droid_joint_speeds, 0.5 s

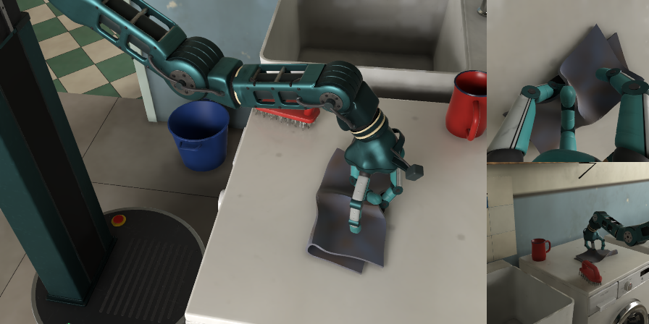R joints 13 53 51 6 -66 147, 688 -168 23, -1 -26 -97, -97 -24 7, 40, tips 0 -7 145, 50 29 152, 17 -10 117. Torso joints 615. Camera 672 -850 807, -20 68 -70, 97 22 -7

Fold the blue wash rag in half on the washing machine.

[0.00, 0.00, 0.00, 0.00, 0.00, 0.00, 0.67, 0.000, -0.027, 0.003, -0.003, -0.002, 0.000, 0.005, -0.002, -0.022, 0.000]
